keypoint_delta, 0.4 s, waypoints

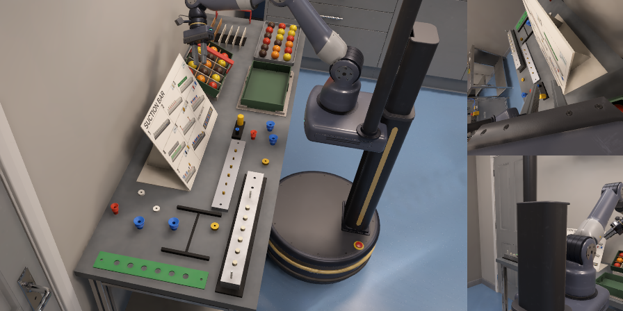R -80 975 1471, 9 68 -73, -82 47 33, 26. Base. Camera 1213, 3 71 71, 100 -5 0

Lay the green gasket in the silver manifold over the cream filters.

R600487350485570575491552600 B500500500
